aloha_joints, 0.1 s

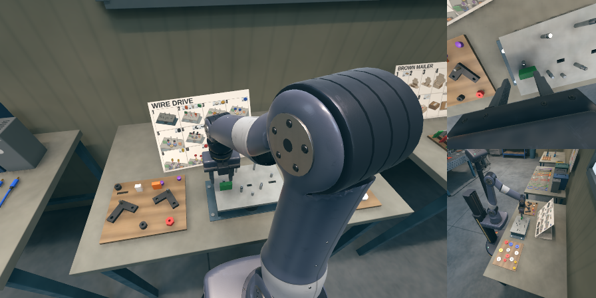R joints -14 17 105 0 59 14, 398 81 137, 0 0 -100, 0 -100 0, 52. Torso joints 500. Base. Head -10 46. Camera 19 140 677, 69 -12 -72, -17 -99 0
[-0.238, 0.298, 1.825, -0.004, 1.022, 0.241, 0.47, 0.500, 0.000, 0.000, 0.000, -0.170, 0.802]

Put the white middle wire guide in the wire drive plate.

[-0.339, 0.352, 1.747, 0.005, 1.043, 0.337, 0.32, 0.500, 0.000, 0.000, -0.001, -0.170, 0.802]
